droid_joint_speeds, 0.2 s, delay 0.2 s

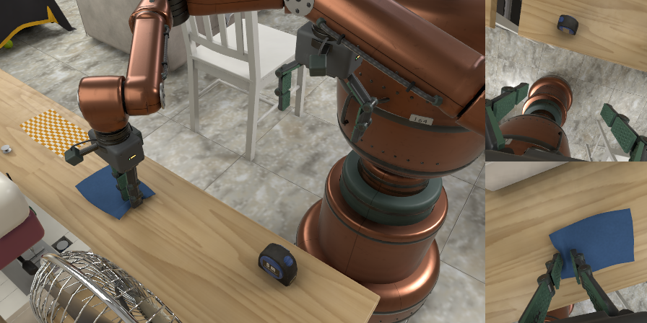R joints 68 71 -59 99 85 -87 46, 652 -388 772, 0 -3 -100, -7 -100 3, 21. L joints 104 29 -58 98 -81 105 -87, 425 -75 984, 0 0 -100, 0 -100 0, 138. Torso joints 255. Camera 971 173 1466, -56 -43 -71, -61 80 -1

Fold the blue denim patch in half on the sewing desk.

[0.00, 0.00, 0.00, 0.00, 0.00, 0.00, 0.00, 0.85, 0.00, 0.00, 0.00, 0.00, 0.00, 0.00, 0.00, 0.00, 0.000]
